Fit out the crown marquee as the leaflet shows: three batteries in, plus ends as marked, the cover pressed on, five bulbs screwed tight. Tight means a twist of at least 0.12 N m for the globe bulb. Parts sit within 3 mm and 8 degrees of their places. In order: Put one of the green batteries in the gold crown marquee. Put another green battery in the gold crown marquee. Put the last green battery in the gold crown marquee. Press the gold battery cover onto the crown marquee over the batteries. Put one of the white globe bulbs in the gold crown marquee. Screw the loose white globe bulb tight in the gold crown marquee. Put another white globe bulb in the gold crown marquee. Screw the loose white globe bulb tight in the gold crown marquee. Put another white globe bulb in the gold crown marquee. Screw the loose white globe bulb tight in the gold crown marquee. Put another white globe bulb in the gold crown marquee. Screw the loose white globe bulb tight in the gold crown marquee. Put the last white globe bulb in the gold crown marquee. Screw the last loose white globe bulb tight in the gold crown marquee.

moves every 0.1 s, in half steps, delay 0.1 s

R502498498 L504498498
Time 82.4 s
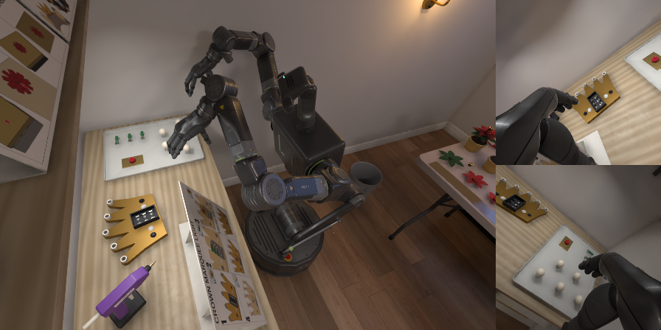C549 R461651486500600499407499462096t515488623i521606624m504606625r487607622l472604602e527631555 L463645396501600500593500538096t515512623i521394624m504394625r487393622l472396602e519640349

hold
Ri501500500r500489501l500498501
Ri502500500m501500500r500458494l502476507
Ri502500500m502500500r502437467l506446496
Rr503450448l507440468
Rl505463455
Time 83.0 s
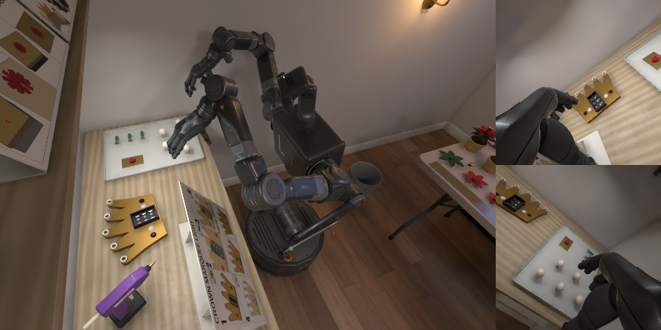C549 R461651486500600499407499462096t515488623i523605624m505606625r489549602l476561605e527631555 L463645396501600500593500538096t515512623i521394624m504394625r487393622l472396602e519640349

Rl501490465
Rl500500486
Rr500501495l500501494
R504492500 L504494500
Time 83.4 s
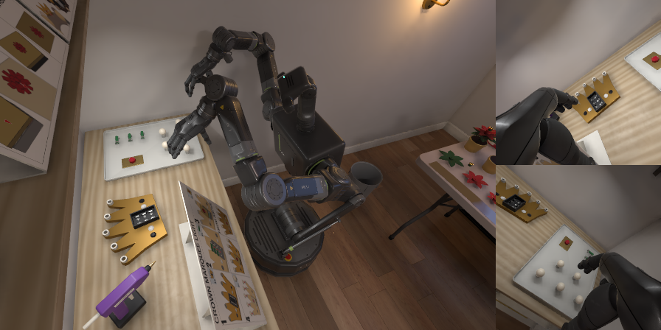C549 R461651486500600499407499462096t515488623i523606624m506606625r490539569l478539562e527631555 L463645396501600500593500538096t515512623i521394624m504394625r487393622l472396602e519640349

R506484500e502490502 L504484500e504488504
R508472500500500502500e504478504 L506472500500500502500e506476506
R508462500e506462504 L508460500e508468508
R506456500e506452502 L508454500e507466512
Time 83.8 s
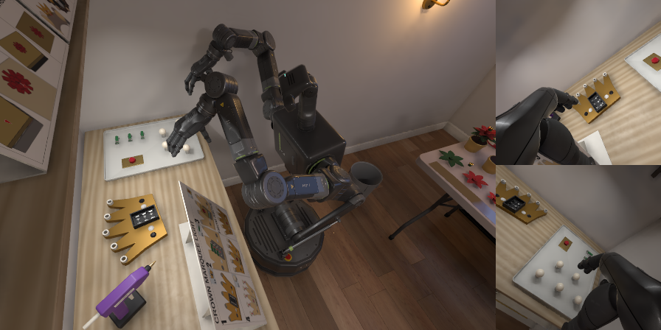C549 R462647486499600499407499462096t515488623i523606624m506606625r490540566l479539560e528627555 L463641397500600500593500538096t515512623i521394624m504394625r487393622l472396602e521636350

R504448500e508446500 L504446500e507460516
R502446498e508444498 L502446498e507460518
R502450498e506448500 L502452498e507462514
R502456498e506450502 L502458498e507464510
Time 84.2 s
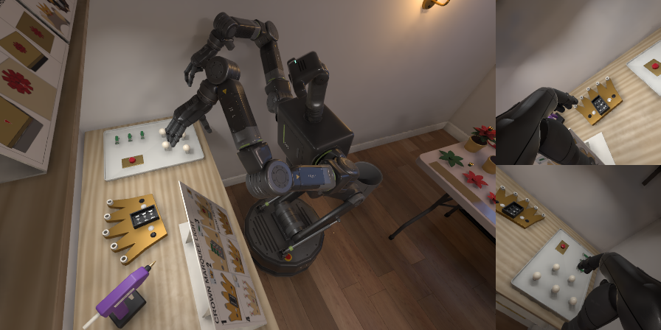C549 R462637486499600499407499462096t515488623i523606624m506606625r490540566l479539560e530615555 L464630397500600500593500538096t515512623i521394624m504394625r487393622l472396602e522627353

R502454498e508450502 L502456498e507462512
R502456498e506452500 L502456498e507462510
R502458498e506454502 L502460498e505464510
R502458498e506452502 L502458498e505464510
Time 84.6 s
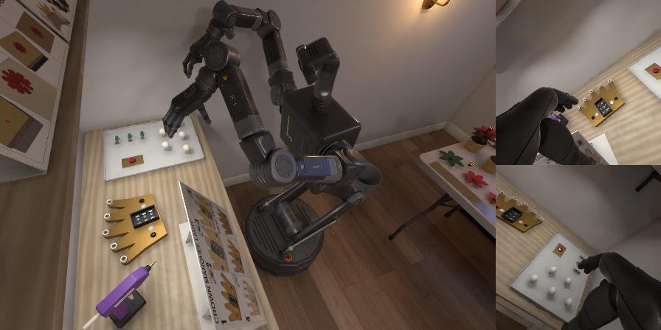C549 R462627486499600499407499462096t515488623i523606624m506606625r490540566l479539560e531604555 L464620397500600500593500538096t515512623i521394624m504394625r487393622l472396602e524620355

R500458498e506452502 L500458498e505462510
R500456498e504452500 L500456498e505462510
R502458498e504454500 L502460498e504464508
R502456496e504454500 L502458498e504462508
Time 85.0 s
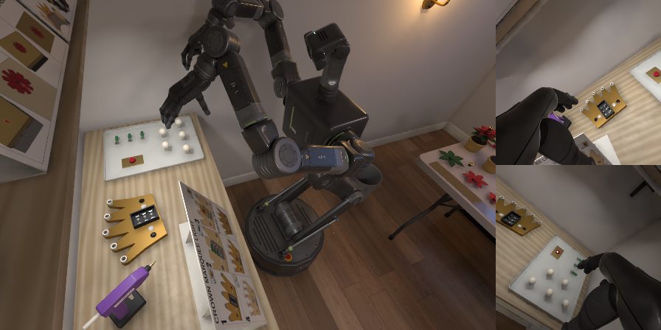C549 R462620486499600499407499462096t515488623i523606624m506606625r490540566l479539560e532594555 L463613397500600500593500538096t515512623i521394624m504394625r487393622l472396602e525612357

R500458496e502456502 L500460498e504464508
R500458498e500456502 L500460498e502464508
R500456498e502454502 L500456498e501462510
R500454498e502454500 L500456498e501462510
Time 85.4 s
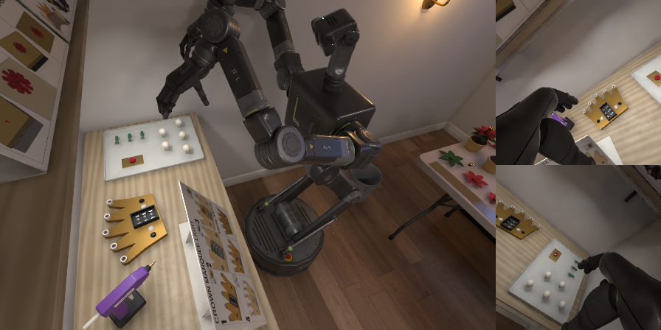C549 R462611486499600499407499462096t515488623i523606624m506606625r490540566l479539560e532584555 L463604397500600500593500538096t515512623i521394624m504394625r487393622l472396602e526604359

R500456498e500456500 L502456496e501464510
R502458498e500458500 L502460496e500466508
R502458496e500458500 L500460496e500464508
R500458496e498458500 L500460498500500500500e500462508
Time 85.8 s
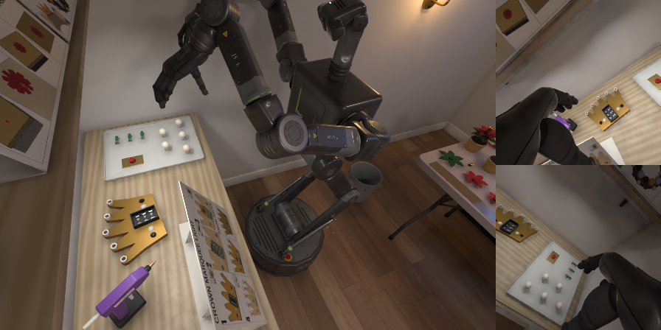C549 R462601486499600499407499462096t515488623i523606624m506606625r490540566l479539560e533574554 L463595396500600500593500538096t515512623i521394624m504394625r487393622l472396602e526597360

R500464498e496462502 L502464498e500466504
R502472498e496468506 L502474498e498472500
R502484498e496482504 L502484498
hold
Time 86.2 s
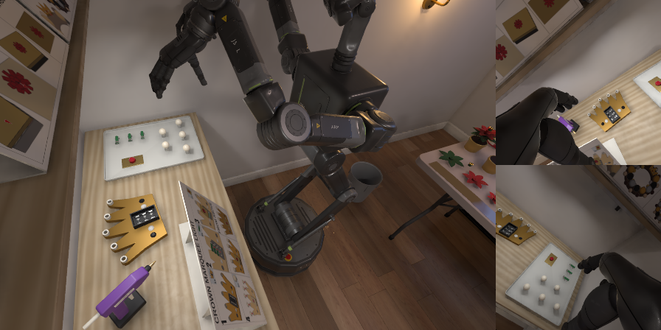C549 R462596486499600499407499462096t515488623i523606624m506606625r490540566l479539560e532567555 L463589397500600500593500538096t515512623i521394624m504394625r487393622l472396602e526591360

R502498498500500498500
hold
hold
hold
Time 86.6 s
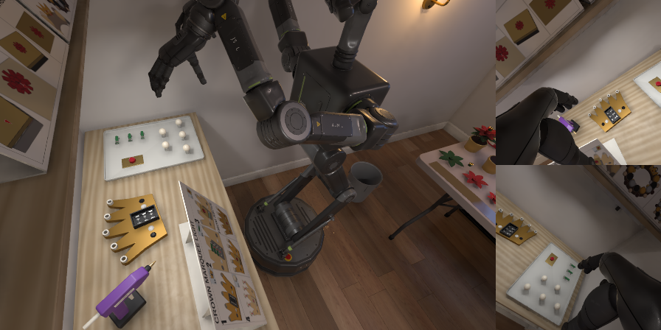C549 R461596486500600499407500462096t515488623i523606624m506606625r490540566l479539560e532567555 L463589396500600500593500538096t515512623i521394624m504394625r487393622l472396602e526591360

R504500496t500502500i500495501m500498500 L515508485t500499500i500501500m500502500r500502500l500501501e507502480
R506504494t500507501i500490501m500493500 L530522468t500493501i500507501m500507500r500507500l500505503e519512451
R509510490t500512501i501486501m500488500 L543538444t500488501i500512501m500512500r500512500l500508504e536516422
R511512487t500514501i501488500m500488500 L552550427t500485501i500514501m500512500r500512500l501508504e558514401
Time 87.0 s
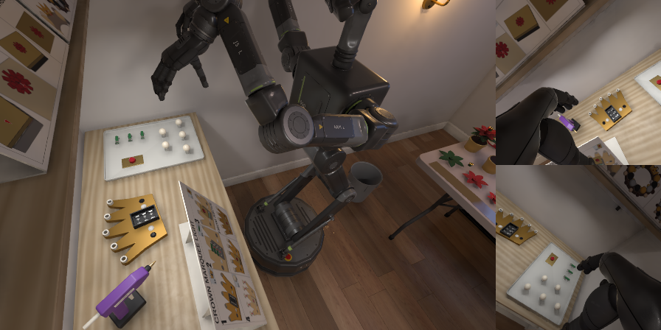C549 R462597485500600499407500462092t515493624i523597626m506601625r490540566l479539560e532568555 L466593393500600499593500538093t515507624i521400625m504399625r488398622l472399604e530593350

R511516485t500512500i500489500m500488500 L557558415500502500500t500487500i500512500m500512500r500512500l501508504e576506394
R511518487t500512500i500489500m500488500 L561564411t500499500i500501500m500501500r500506500l500506503e582520398
R509520488t500513500i500488500m501488500 L561566415500502500500t500487500i500506500m500505500r500507500l500508502e577540412
R509520490t500513500i500489500m501488500 L556568423498504500500t500496500i500502500m500502500r500502500l500505501
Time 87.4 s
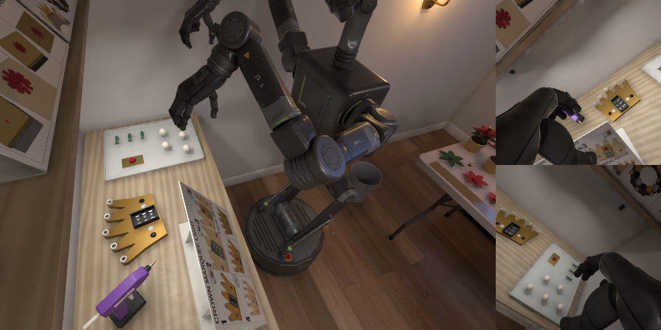C549 R463601483500600499407500462060t515509624i524582626m506585625r490540566l479539560e531568555 L477606375499600499593501537071t515496624i521411626m504409625r488411622l472409608e546598329

R509520490t500510500i500488500m500488500 L556568423i500504500m500505500r500503500l500502500
R511518489t500509500i500494500m500488500 L558570421498504498500t500495500i500503500
R511516487t500509500i500494500m500495500 L564566423498504500500t501482498i500509499m500505499
R511516485t500503500m500495500 L570562426496504500500t500499500i500501500m500501500
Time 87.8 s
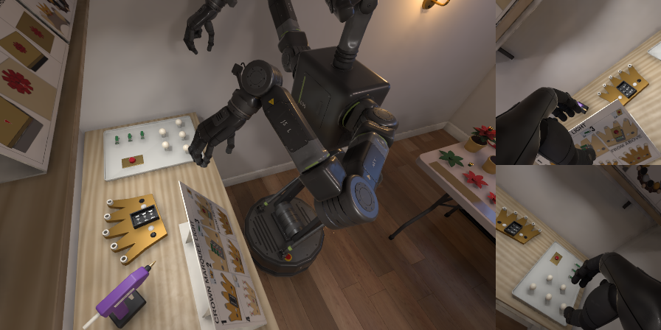C549 R465605481500600499407500462033t515522625i524570626m506570625r490540566l479539560e531568555 L489620359499600497594501534056t515487625i521416626m504414625r488415622l473416611e563610316

R511518485t500504500 L574564424496506500500t500508500i500497500m500501500
R511518487t500505499i499496499m500496499r500500499l500500499 L572564426496506500500
R509518488t500502500i500499500m500499500r500500499l501500500 L568562432496506500500
R509520490r499500500 L564562435494508500500e627510489
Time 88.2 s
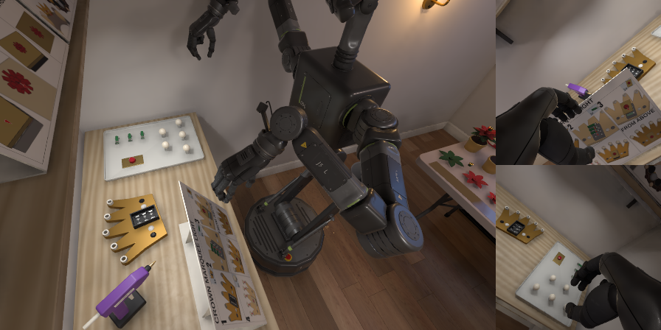C549 R467609477500600499407499462023t515528624i523565625m506566625r490540566l478539559e531568555 L503634343498600494595503530059t515490624i521416625m504416625r488415622l473416611e588618308

R507522490r500500501 L564560435494510500500
R507520490 L568558438494510502500
R507518490 L571556444492510502500
R509518488500500502500 L571552450492510502500
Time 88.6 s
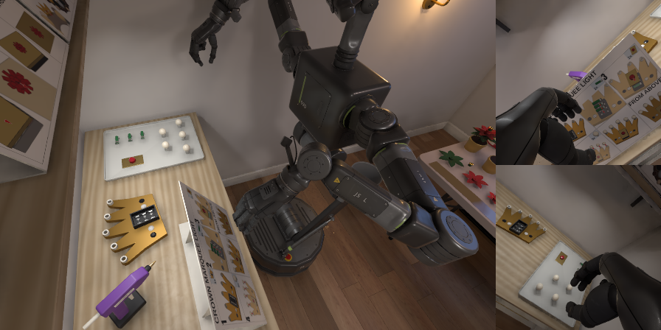C549 R468614475500600499407500462024t515527625i524566626m506567625r490540567l479539560e530567554 L517647329497599490597505523060t515491624i521416625m504416625r488415622l473416611e616617309

R507518488 L571552456492512502500
R505520490 L570552460490514501500
R503520488 L570548462490514501500
R503520488 L572546466488516501500e581458553
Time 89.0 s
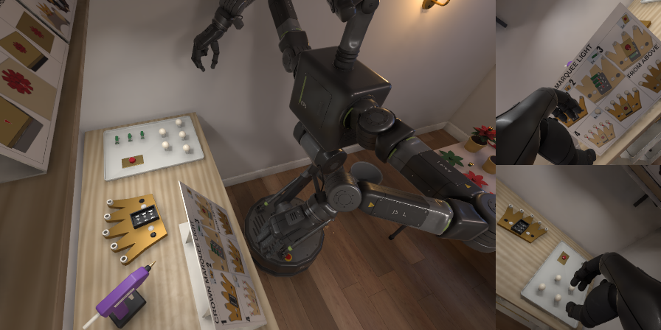C549 R470618473499600499407499462024t515527625i524566626m506567625r490540567l479539560e529566553 L534659318494598483599508513060t515491624i521416625m504416625r488415622l473416611e638608317

R505520486 L576546470488518501500e579458556
R505518486 L579546478488518501500e569460558
R503516488 L583542489488518503500
R503520490 L584544499486520501500
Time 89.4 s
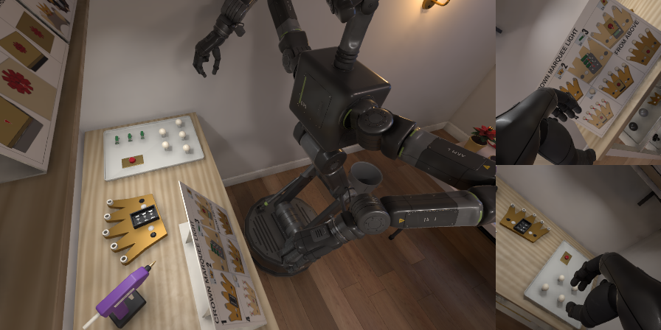C549 R471622470499600500407499462024t515527625i524566626m506567625r490540567l479539560e528565551 L551669313490596475599510499060t515491624i521416625m504416625r488415622l473416611e653599329

R503520490 L584538509486520501500
R505522490 L581532518486520501500
R503522490 L579530528488518501500
R503520490 L578530534488518501500
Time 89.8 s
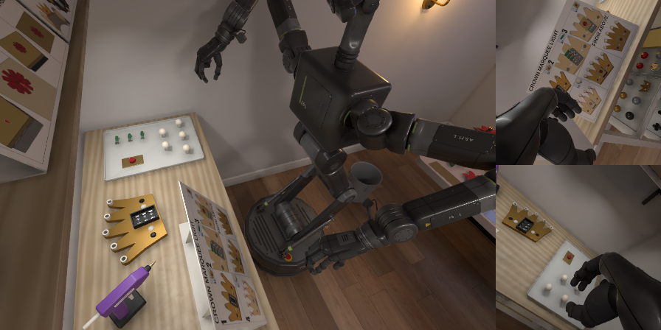C549 R473627468499600499407499462024t515527625i524566626m506567625r490540567l479539560e526563549 L569676316484593466598511483060t515491624i521416625m504416625r488415622l473416611e658585341

R505520488 L580530538488516501500e482432527
R505520486 L580528544490514501500e487450525
R503520488 L577524548494512502500e495464526
R503518490 L573518548496508500500e501474526
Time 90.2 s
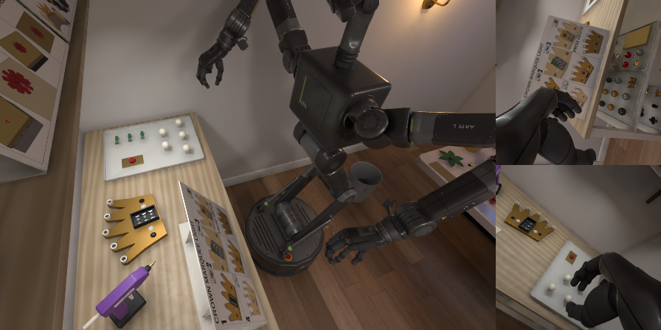C549 R474631465499600500407499462024t515527625i524566626m506567625r490540567l479539560e524562546 L584682323479590461596511474060t515491624i521416625m504416625r488415622l473416611e656574347

R502512492 L558514541498504500500
R500508496 L538510532
R498504498 L517506517
hold
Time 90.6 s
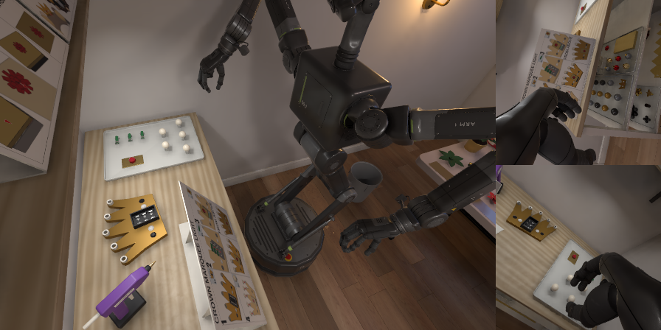C549 R475633464499600499407499462024t515527625i524566626m506567625r490540567l479539560e523561544 L596685331477589460595511471060t515491624i521416625m504416625r488415622l473416611e657572351

hold
hold
R498500500
hold
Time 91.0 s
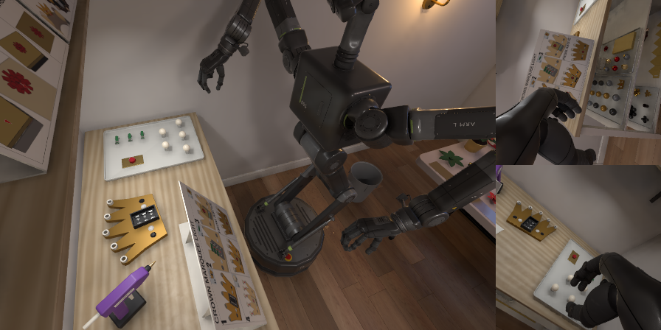C549 R475633464499600499407499462024t515527625i524566626m506567625r490540567l479539560e523561544 L596685331478589461595511471060t515491624i521416625m504416625r488415622l473416611e657572350

L496498500
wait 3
B501500502
L498498500 B503499510
B505499521
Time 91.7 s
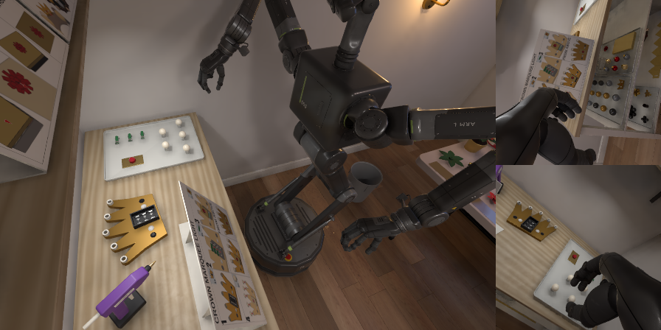C549 R474633462499600499408499461024t515527625i524566626m506567625r490540567l479539560e521561544 L596685331478589461595511472060t515491624i521416625m504416625r488415622l473416611e658572351

B508498532
B511498542
B514497551
B516497558
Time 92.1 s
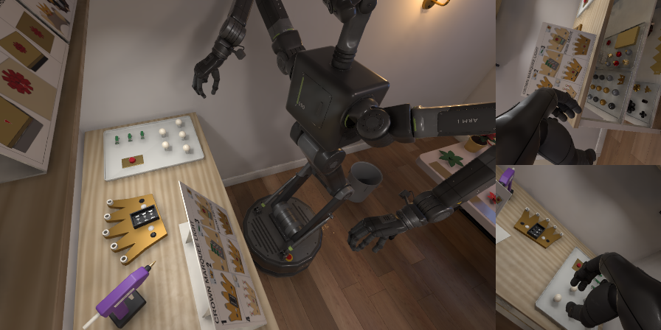C549 R468633448499600499413499450024t515527625i524566626m506567625r490540567l479539560e504561534 L605685333483589458598511484060t515491624i521416625m504416625r488415622l473416611e664572360

B518497565
B519497571
B521497576
B521497578
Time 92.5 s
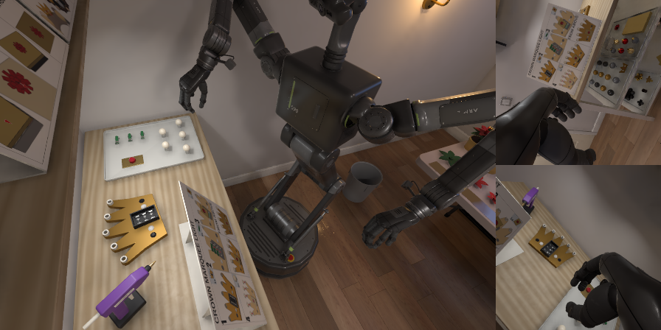C549 R461633426499600499424499435024t515527625i524566626m506567625r490540567l479539560e478561514 L618684338491589456599511502060t515491624i521416625m504416625r488415622l473416611e671572378

B521497577
B521497578
B520497575
B519497571
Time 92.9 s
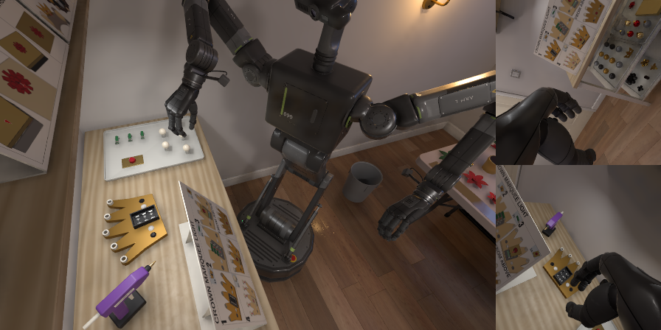C549 R460633392499600499444499417024t515527625i524566626m506567625r490540567l479539560e456561486 L634684348503589455595511528060t515491624i521416625m504416625r488415622l473416611e675572398

B518496566
B516497558
B514498551
B511498541
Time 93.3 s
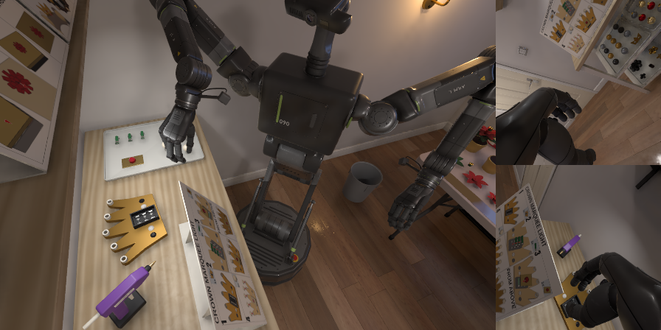C549 R463633371500600499458499409024t515527625i524566626m506567625r490540567l479539560e443561461 L642684356510589456589511543060t515491624i521416625m504416625r488415622l473416611e674572414

B508498532
B505499521
B503499510
hold
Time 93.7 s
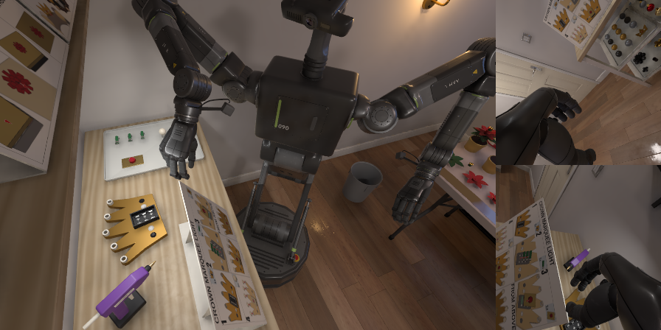C549 R466633361500600499466499406024t515527625i524566626m506567625r490540567l479539560e439561451 L646684362514589457585511551060t515491624i521416625m504416625r488415622l473416611e673572421

hold
hold
hold
E496501
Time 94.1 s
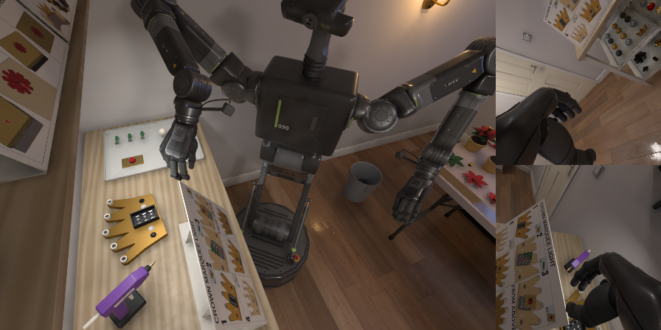C549 R466633361500600499466499406024t515527625i524566626m506567625r490540567l479539560e439561451 L646685362514589457585511551060t515491624i521416625m504416625r488415622l473416611e673572420

E479508
E450519
E415532
E386543
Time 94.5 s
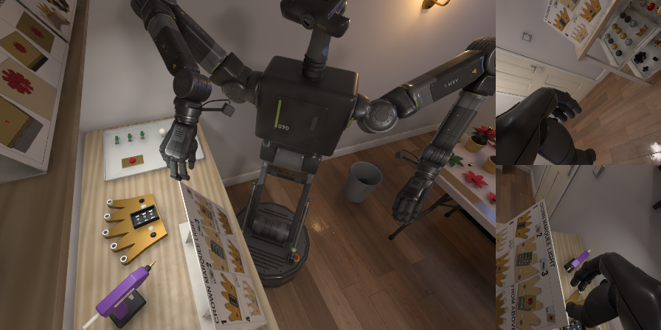C549 R466633361500600499466499406024t515527625i524566626m506567625r490540567l479539560e439561451 L646685361514589457585511551060t515491624i521416625m504416625r488415622l473416611e673572420

E368550
E362553
E371549
E392541
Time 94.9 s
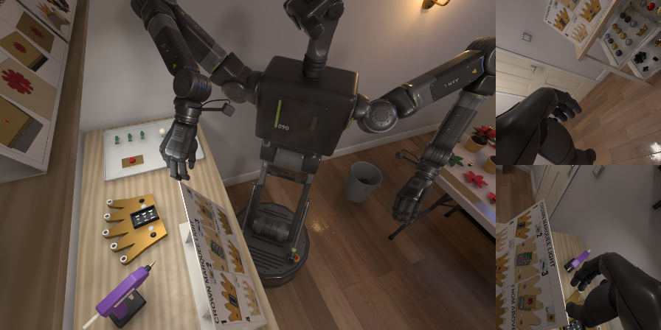C549 R466633361500600499466499406024t515527625i524566626m506567625r490540567l479539560e439561451 L646685361514589457585511551060t515491624i521416625m504416625r488415622l473416611e673572420

E424529
hold
hold
hold
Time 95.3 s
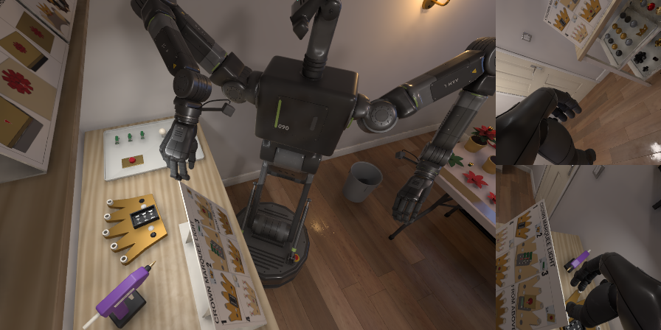C549 R466633361500600499466499406024t515527625i524566626m506567625r490540567l479539560e439561451 L646685361514589457585511551060t515491624i521416625m504416625r488415622l473416611e673572420

hold
hold
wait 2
R471504526500508500500
R442506554500514500500
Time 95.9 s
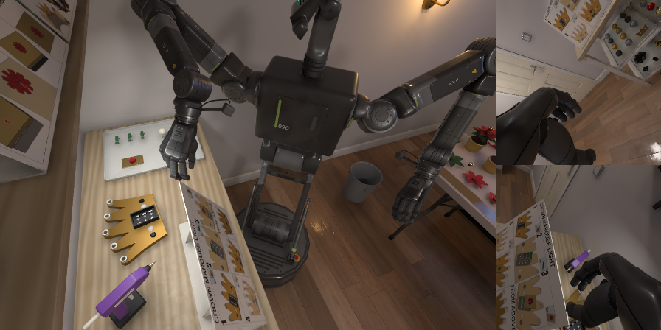C549 R463634364500600499463499407024t515527625i524566626m506567625r490540567l479539560e438562453 L646685361514589457585511551060t515491624i521416625m504416625r488415622l473416611e673572420

R432508569500516500500
R436508569500516500500e473590590
R436510569502516500500e502562593
R432510567502516500500e532528597
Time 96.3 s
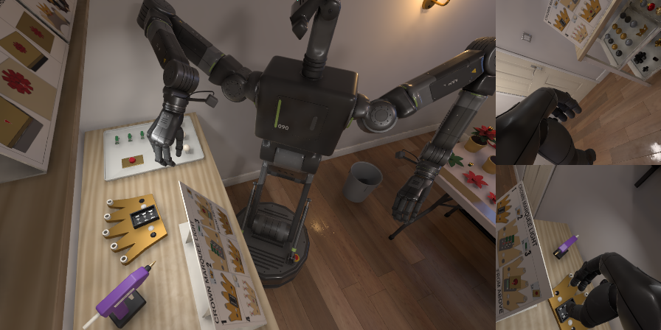C549 R451636377500600498454499411024t515527625i524566626m506567625r490540567l479539560e434578473 L646684362514589457585511551060t515491624i521416625m504416625r488415622l473416611e673572420

R428506568502518502500e555504598
R418512581502522502500e575496601
R406518599502524502500e592494603
R399524610502524500500e594498593
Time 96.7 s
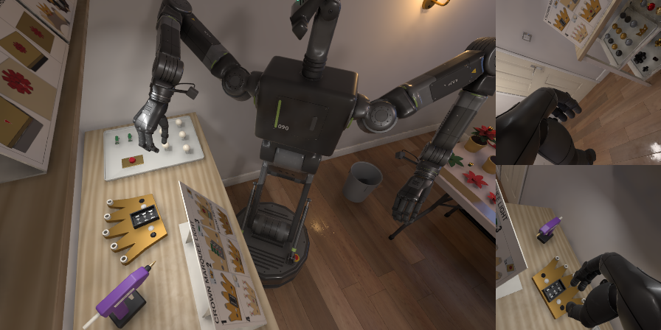C549 R432639398500600499440499420024t515527625i524566626m506567625r490540567l479539560e448579493 L646684361514589457585511551060t515491624i521416625m504416625r488415622l473416611e673572420

R395528612500524500500e584512578
R402534605500522500500e566524560
R410538600502520502500e554524548
R421540595502516502500
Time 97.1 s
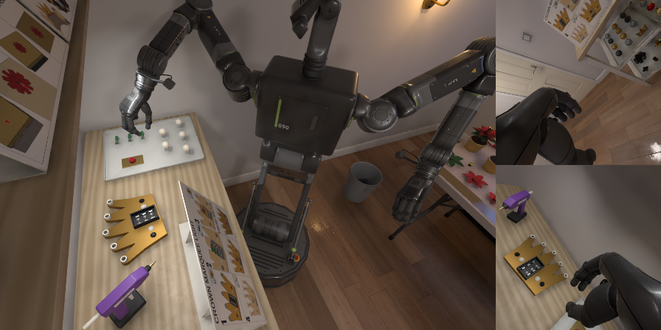C549 R413647421500600499428499430024t515527625i524566626m506567625r490540567l479539560e462583506 L646684362514589457585511551060t515491624i521416625m504416625r488415622l473416611e673572420

R431542589502512502500
R440550582502510500500
R445562577502508500500
R451568571502506502500
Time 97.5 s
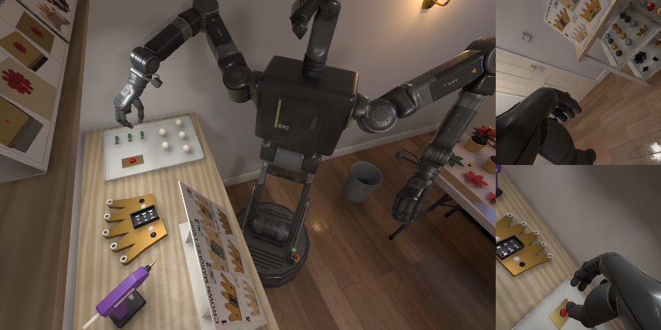C549 R402656437501600499424500435024t515527625i524566626m506567625r490540567l479539560e467587511 L646684362514589457585511551060t515491624i521416625m504416625r488415622l473416611e673572420

R454574568500506502500
R458576564500506502500
R459576562502508500500
R459572560502508500500
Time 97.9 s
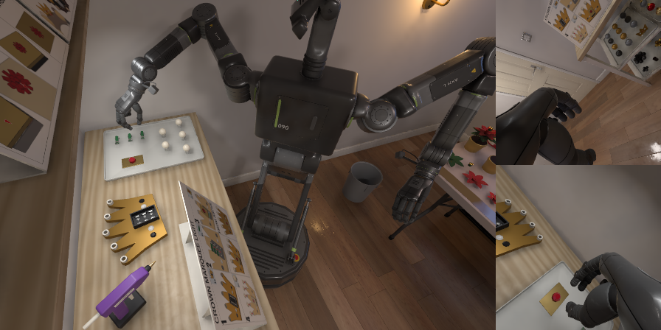C549 R393672451500600499421500438024t515527625i524566626m506567625r490540567l479539560e466594512 L646684362514589457585511551060t515491624i521416625m504416625r488415622l473416611e673572420

R457568556500508502500
R456566554500510502500
R454564554502512500500
R452562550502514500500
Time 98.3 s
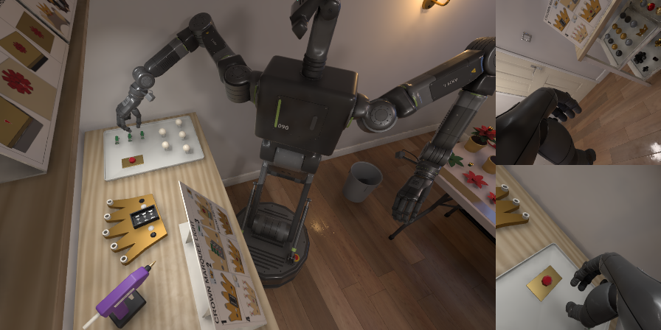C549 R383689465500600499417500445024t515527625i524566626m506567625r490540567l479539560e462603513 L646684362514589457585511551060t515491624i521416625m504416625r488415622l473416611e673572420

R452558548500514502500
R453552544500516502500
R456550538502516502500
R460546533502516500500
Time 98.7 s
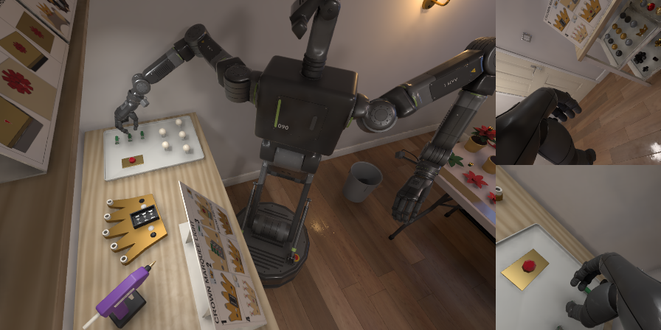C549 R373700474500600499411500454024t515527625i524566626m506567625r490540567l479539560e457613511 L646684362514589457585511551060t515491624i521416625m504416625r488415622l473416611e673572420

R464542531500514500500
R468538530500514502500
R472536530502514502500
R475530525502514502500
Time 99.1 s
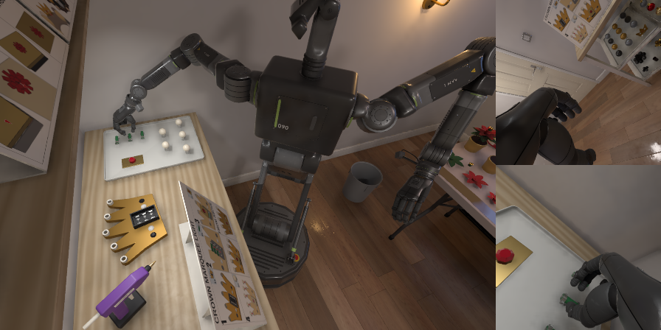C549 R366709481500600499407500464024t515527625i524566626m506567625r490540567l479539560e453620508 L646684362514589457585511551060t515491624i521416625m504416625r488415622l473416611e673572420

R476524519500512502500 L502500498
R483516512500508500500
hold
hold
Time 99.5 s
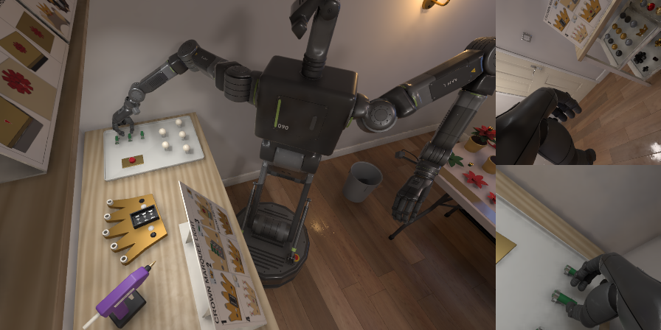C549 R363712484500600499405500468024t515527625i524566626m506567625r490540567l479539560e451624506 L646684362514589457585511551060t515491624i521416625m504416625r488415622l473416611e673572420

hold
hold
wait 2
R501496496
hold
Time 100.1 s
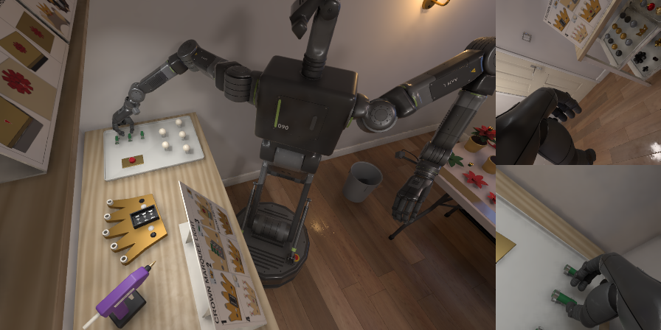C549 R364712483500600499405500468024t515527625i524566626m506567625r490540567l479539560e451624506 L646684362514589457585511551060t515491624i521416625m504416625r488415622l473416611e673572420

R501496496
hold
hold
R502508498500498502500
R504518498501498504500
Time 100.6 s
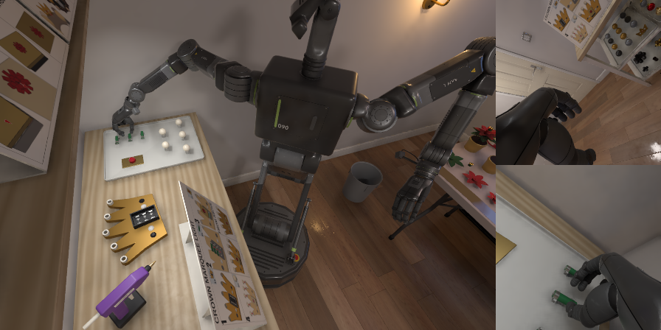C549 R364712483499600499405499467024t515527625i524566626m506567625r490540567l479539560e451624506 L646684362514589457585511551060t515491624i521416625m504416625r488415622l473416611e673572420

R506524497501498504500
R506524497
R504522498
R502516498
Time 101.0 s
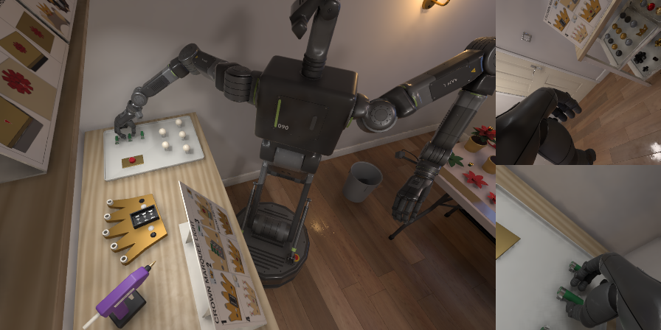C549 R364718483498600499406498466024t515527625i524566626m506567625r490540567l479539560e452629505 L646684362514589457585511551060t515491624i521416625m504416625r488415622l473416611e673572420

hold
hold
hold
Rt500506500i500494500m500495500
hold
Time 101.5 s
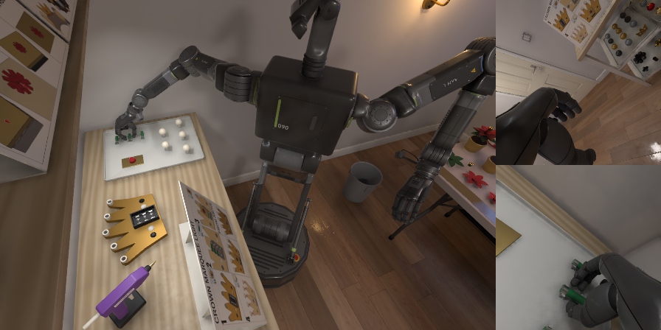C549 R364719483498600499406498466019t515530625i524563626m506564626r490540567l479539560e451629505 L646684362514589457585511551060t515491624i521416625m504416625r488415622l473416611e673572420

Ri500494500m500495500
Rt500505500i500494500m500494500
Rt500500499i500494500m500494500
R502498498t500502499i500498499m500499499
